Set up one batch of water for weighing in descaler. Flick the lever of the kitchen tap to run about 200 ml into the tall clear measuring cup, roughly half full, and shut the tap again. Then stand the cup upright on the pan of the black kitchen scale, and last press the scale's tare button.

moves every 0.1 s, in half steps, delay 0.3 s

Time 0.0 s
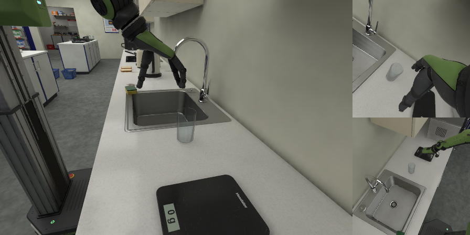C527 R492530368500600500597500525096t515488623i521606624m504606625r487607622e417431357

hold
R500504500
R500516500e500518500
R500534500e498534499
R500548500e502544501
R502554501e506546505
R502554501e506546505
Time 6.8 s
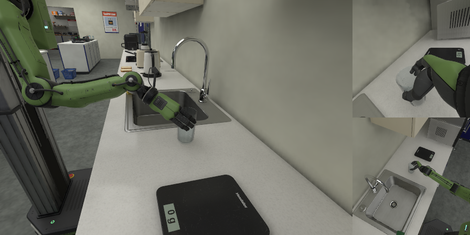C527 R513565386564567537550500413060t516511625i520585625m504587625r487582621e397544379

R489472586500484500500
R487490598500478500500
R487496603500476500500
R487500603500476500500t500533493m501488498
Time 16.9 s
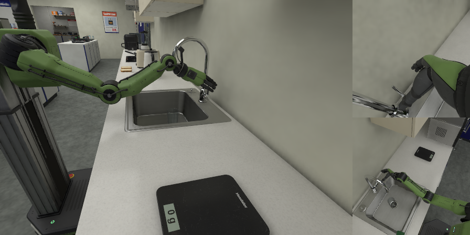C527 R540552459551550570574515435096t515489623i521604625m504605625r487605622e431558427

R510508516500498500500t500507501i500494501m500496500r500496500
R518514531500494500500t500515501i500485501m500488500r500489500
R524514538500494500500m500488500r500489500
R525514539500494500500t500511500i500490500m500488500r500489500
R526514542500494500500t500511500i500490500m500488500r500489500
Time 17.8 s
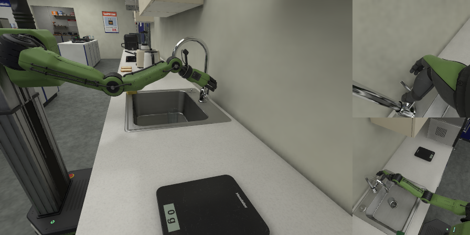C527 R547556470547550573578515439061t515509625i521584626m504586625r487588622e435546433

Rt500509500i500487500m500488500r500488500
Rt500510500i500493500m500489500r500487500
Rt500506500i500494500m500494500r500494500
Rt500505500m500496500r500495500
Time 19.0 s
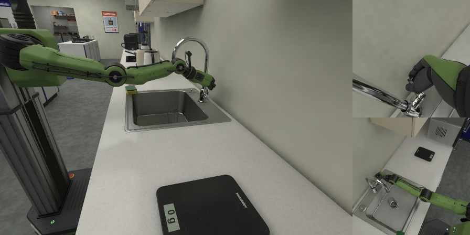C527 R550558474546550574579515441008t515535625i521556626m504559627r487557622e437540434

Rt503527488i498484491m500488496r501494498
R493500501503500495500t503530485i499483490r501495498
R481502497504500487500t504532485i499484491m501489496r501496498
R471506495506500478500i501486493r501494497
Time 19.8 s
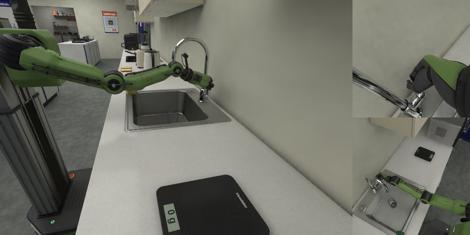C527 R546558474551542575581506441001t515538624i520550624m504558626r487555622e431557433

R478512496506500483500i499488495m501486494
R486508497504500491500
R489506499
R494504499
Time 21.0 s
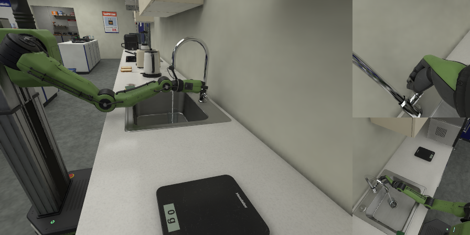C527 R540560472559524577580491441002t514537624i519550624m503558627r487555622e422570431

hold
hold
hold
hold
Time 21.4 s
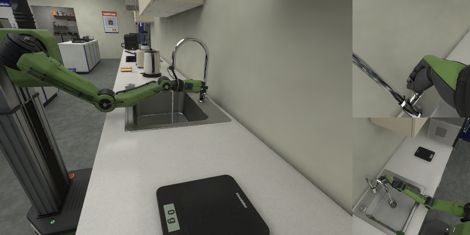C527 R540560472559524577580491441002t514537624i519550624m503558627r487555622e422570431

hold
hold
Rt506530486m501485492
hold
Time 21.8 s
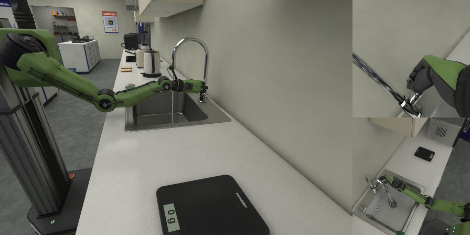C527 R540560472559524577580491441002t514537624i519550624m503558627r487555622e422570431

hold
hold
hold
hold
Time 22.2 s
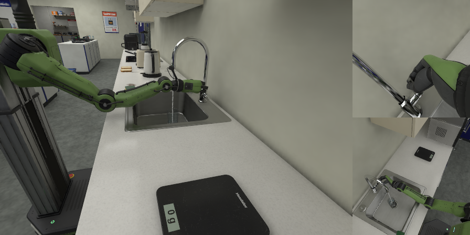C527 R540560472559524577580491441002t514537624i519550624m502558626r487555622e422570431

hold
hold
hold
hold
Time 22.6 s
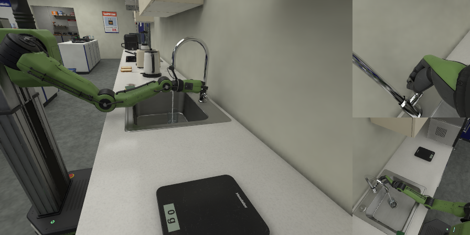C527 R540560472559524577580490441002t514537624i519550624m502558626r487555622e422570431

R498502499502500505500
R508498502500500513500
R518492504496500522500
R527488509495500529500t507531486i501491496
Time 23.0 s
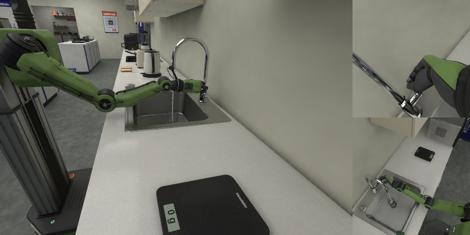C527 R540560472559524577580491441002t514537624i519549624m502558626r487554622e423570431

R533488510493500532500
R533490510493500532500
R533494510495500529500i499493497r501496498
R531496509498502521500
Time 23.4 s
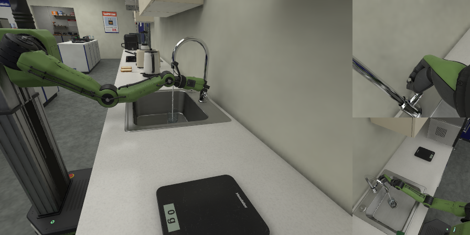C527 R544558473554536576581501441001t515536624i520548624m502557626r487553621e430558432

R527500509499502515500
R518500504
Rt504532485i499492496m503489495
hold
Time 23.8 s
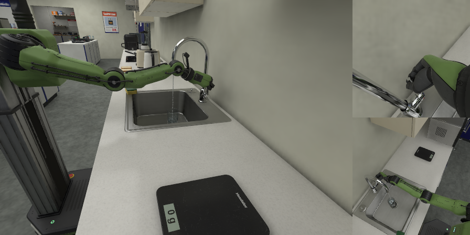C527 R550558475547549574580513441001t516537624i521548624m502556625r487553621e437538434

hold
Rt502521492i499496498m500494497r501498499
R504498500502500501500t501505499i500499500m499499500r500499500
Rt500499500i500501500m499502500r500501500
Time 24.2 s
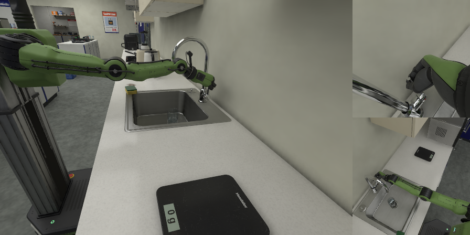C527 R551558475546550573579514441000t515537624i521547623m505554625r487553621e438534435

R504498502t501498500i501502500m499503500r500502500
R502496501t501497500i500504500m499504500r500504500
Rt501496499i500508501m500506500r500507500
R497498496t500487499i500517501m500513500r500509500
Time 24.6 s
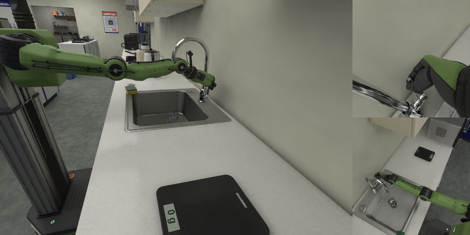C527 R551557475546550574579515441002t515534625i521547624m504555625r487554621e438533435

R493500488500502500500t500481499i500526501m500520500r500520501
R484504474t499476500i500530501m500523500r500524501
R475504465500504500500t500475501i500530501m500524501r500528501
R459508456497504501500t500477500i500525501m500525501r501524501
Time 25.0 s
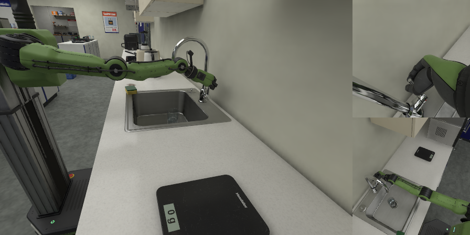C527 R551557474546550573579515441022t516526624i521560624m504565625r487563621e438537434

R447510449490502502500t500483499i500521499m500522500r501520500
R434516452481496502500t500489498
R427520462477492502500r500508499
R435522473479490503500
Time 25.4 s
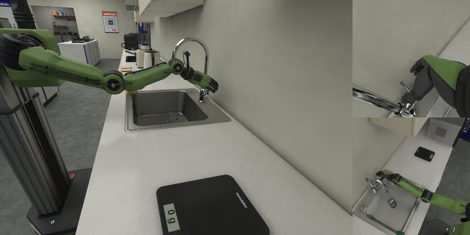C527 R544558465548552571577514438087t515495625i521598626m504597626r487596623e432556429

R452518483481490502500
R476510495
hold
R498500504
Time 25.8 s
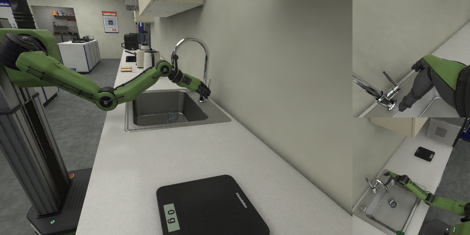C527 R530563457544563564580505440096t515488623i521604625m504606625r488606622e425568425

hold
hold
hold
R502494501
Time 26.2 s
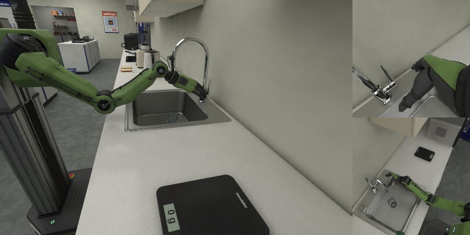C527 R528564456542565563581504442096t515488623i521604625m504606625r488606622e424569425

R502480501e502480501
R500466500e500464500
R498454499e500454500
R498448499e502452501
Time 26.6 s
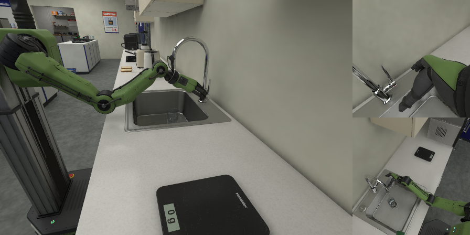C527 R528563456542565563581504442096t515488623i521604625m504606625r488606622e425568425

R500446500e504452500
R500454500e502456501
R500458500e500458500
R500458500e500456500
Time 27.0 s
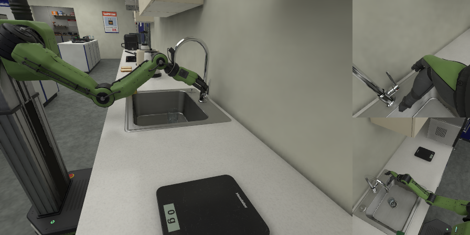C527 R528552456543565563581504442096t515488623i521604625m504606625r488606622e425557425

R500458500e500456500
R500458500e500456500
R500458500e500456500
R500464500e498460499
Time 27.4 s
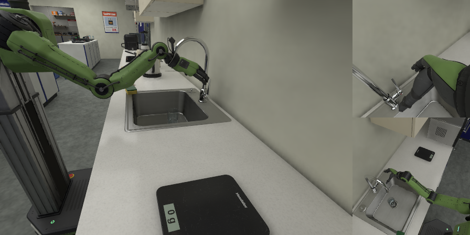C527 R528542456542565563581504442096t515488623i521604625m504606625r488606622e425548425

R500478500e496472498
hold
hold
hold
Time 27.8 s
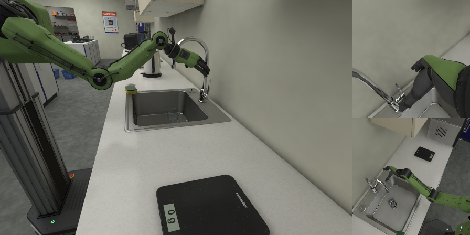C527 R528534456542565563581504442096t515488623i521604625m504606625r488606622e425539425

hold
hold
hold
hold
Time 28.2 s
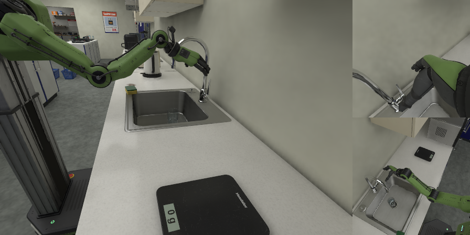C527 R528534456542565563581504442096t515488623i521604625m504606625r488606622e425539425

hold
hold
R487518505497498501500
R473542509497496501500
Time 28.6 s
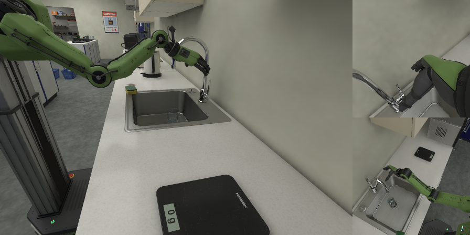C527 R528534456542565563581504442096t515488623i521604625m504606625r488606622e425539425

R462564515497494501500
R454574517496492498500
R448584519496492500500
R447586521496490500500
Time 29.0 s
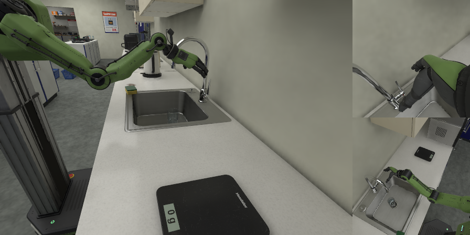C527 R524540458541566563582504443096t515488623i521604625m504606625r488606622e420545425

R447588521496490500500
R447588521497492501500
R449588522497492501500
R451588523498492499500
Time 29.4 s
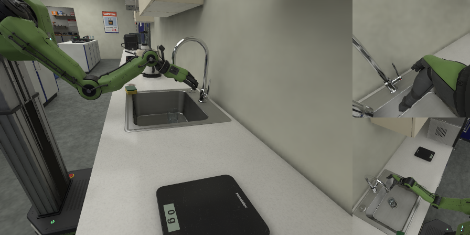C527 R513558461537568564586501449096t515488623i521604625m504606625r488606622e406557425

R455590524498492499500
R461584525498492499500
R471570523498494499500
R480552519499496502500
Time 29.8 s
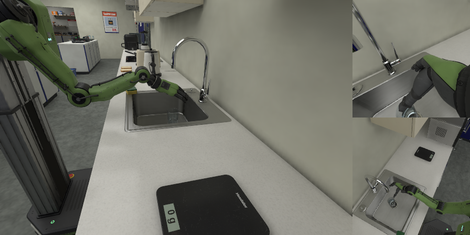C527 R502578466533569565589501455096t515488623i521604625m504606625r488606622e393564426

R490530511
hold
R499500502500500500500
hold
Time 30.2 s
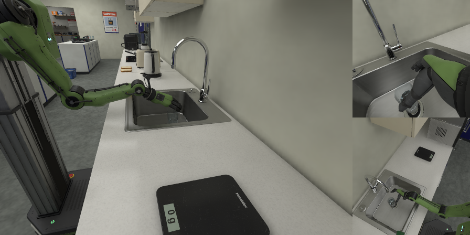C527 R496592470530570565591500458096t515488623i521604625m504606625r488606622e388566428

R500500500
hold
hold
hold
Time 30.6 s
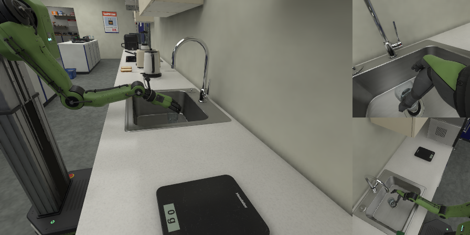C527 R496592471530569566591500458096t515488623i521604625m504606625r488606622e388566428

hold
hold
R502524505
R504548511498498499500
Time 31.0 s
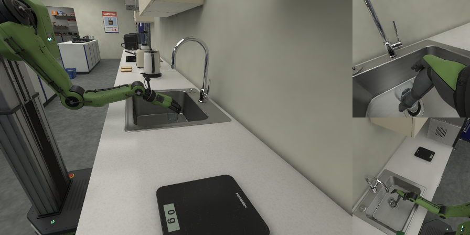C527 R496592470530569566591500458096t515488623i521604625m504606625r488606622e388566428

R508562520
R514562527500498500500
R513554529500498500500
R510540525500498500500
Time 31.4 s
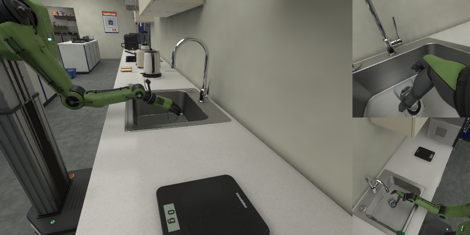C527 R497599472529570565591500459096t515488623i521604625m504606625r488606622e390565429

R505522513
R501506503500500500500
hold
hold
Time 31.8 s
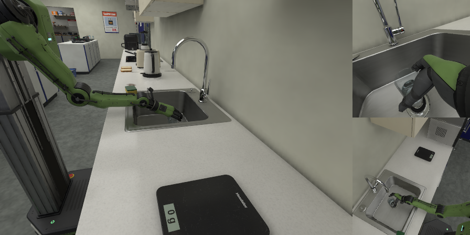C527 R499609478528569566592500461096t515488623i521604625m504606625r488606622e395563432

hold
hold
hold
hold
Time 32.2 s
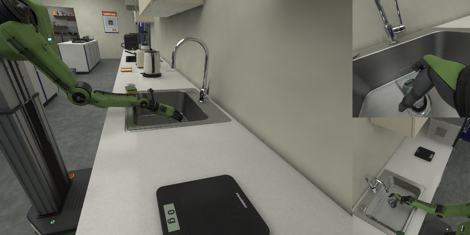C527 R499610478528569566592500461096t515488623i521604625m504606625r488606622e394563432

Rt500503501i500499500m500499500
Rt500514502i500491501m500491500r500491500
Rt500516501i500489500m500488500r500488500
Rt500513500m500488500r500489500
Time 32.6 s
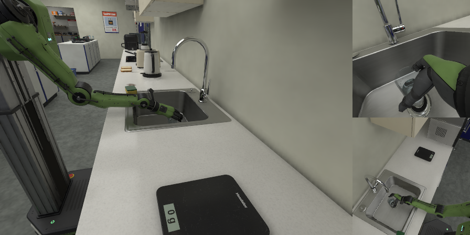C527 R499610478528569566592500461096t515488623i521604625m504606625r488606622e394563432

Rt500509500i500509498m500488500r500489500
Rt500513500m500488500r500489500
Rt500512500m500488500r500489500
Rt500500499i500499500m500496500
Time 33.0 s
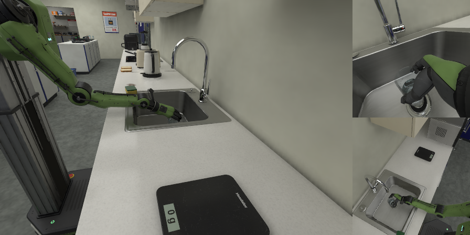C527 R499610478528569566592500461074t515504624i521592626m504594625r488594622e394563432

Rt500510499i500493502r500505500
Rt501523497i500487503m500494499
Rt502533494i500485502m500491498
R500488500t502530495m501489498
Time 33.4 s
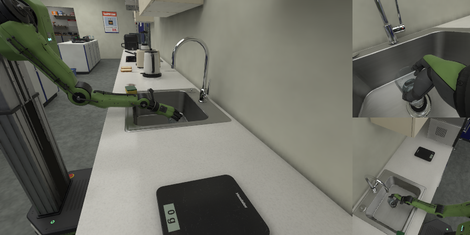C527 R499610478528569566592500461070t515509624i521600626m504587626r488583622e394563432

R502470501t502530494i500487501m501486498r500499500
R504446497t503530494i500490500m501485498r500498500
R501430489
R502420479500502500500i500493500
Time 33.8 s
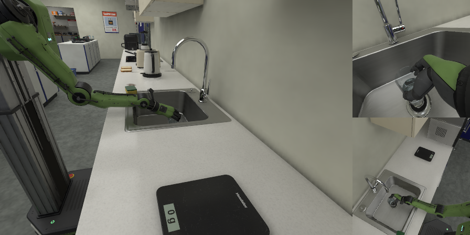C527 R499608478528570566592500461062t515513624i521591628m504588625r488590622e394563432

R505416467500504500500
R507416454500508500500
R508418444500510500500
R508422439500512500500
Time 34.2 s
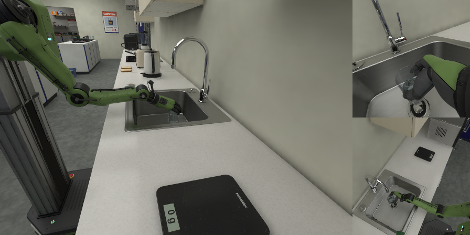C527 R500593474528570566592500460060t516514625i521589627m504588625r488588622e393564430

R508424439501512498500
R508426435501514498500
R509428431500516500500
R509436427500518500500
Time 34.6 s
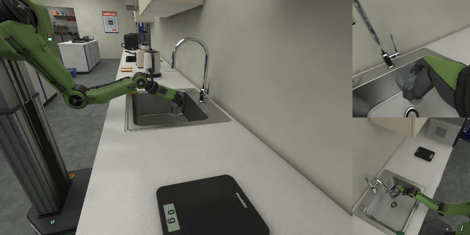C527 R502576462534570563588500453060t516514625i521589627m504588625r488588622e395564423

R510446420500518500500
R511456414498520499500t501529493m500484498
R511464410500522500500
R510476407500524500500
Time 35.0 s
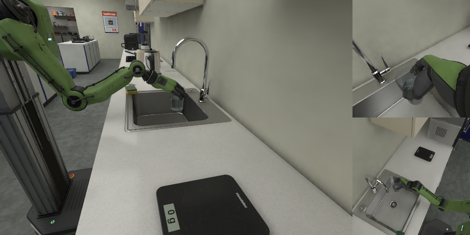C527 R504562446542569559581500442060t516514625i521589627m504588625r488588622e400562413

R511484405500524500500
R512492403500524500500
R513496402498524499500
R513498402500524500500
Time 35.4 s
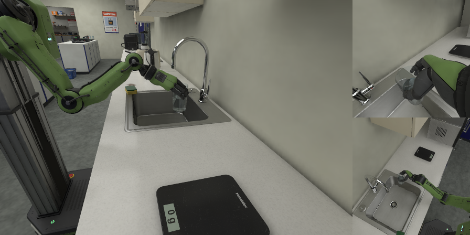C527 R507555426551569551570500429060t516514624i520590627m504589625r488588622e403559399

R513498402500524500500
R512498403500524500500
R510496402500524500500
R512496403498524499500t500529494
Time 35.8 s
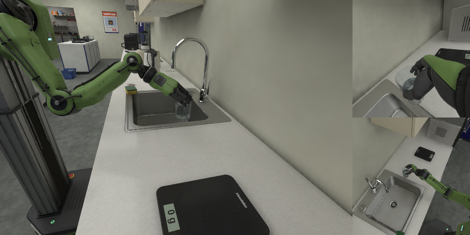C527 R511555405559569541556500417060t516514624i520590627m504589625r488588622e404555387

R513496402498522499500
R512496403500522500500
R510496402500522500500
R510496402500522500500
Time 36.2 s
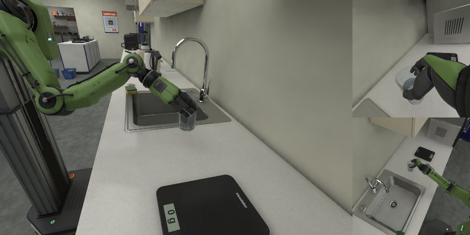C527 R514555384566569529541500409060t515514625i520590627m504589625r488588622e405550377

R510496402500522500500
R512494403500520500500
R511496401500518500500
R510496402498516499500
